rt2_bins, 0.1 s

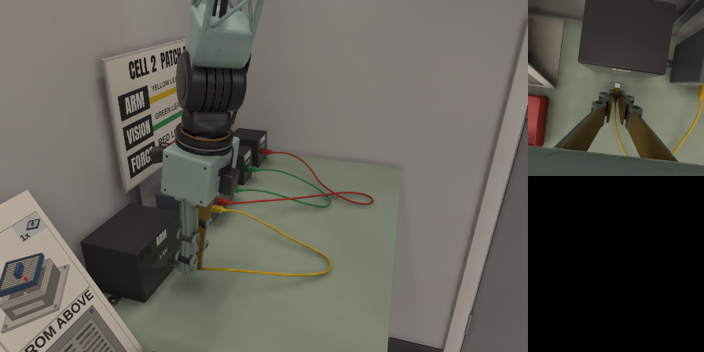R 687 -345 59, 18 0 -98, 0 -100 0, 13. Base. Camera 367 200 525, 28 -86 -43, -95 -31 0

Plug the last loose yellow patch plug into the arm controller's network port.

0 128 128 128 128 128 128 245 128 128 128
